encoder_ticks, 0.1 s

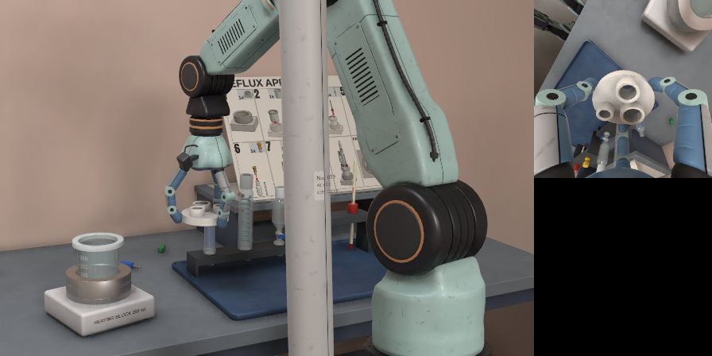R joints -14 17 101 -2 55 1, 456 111 1042, 0 0 -100, 97 23 0, 80, tips 0 -47 146, 42 24 146, -42 24 146. Torso joints 289. Base. Camera -776 640 1403, 86 -46 -21, -46 -89 3
1892,2243,3203,2026,2671,2065,80,0,-47,146,42,24,146,-42,24,146,289,0,0,2048

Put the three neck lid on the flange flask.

1852,2244,3182,2024,2691,2066,65,0,-32,144,21,12,142,-21,14,142,289,0,0,2048
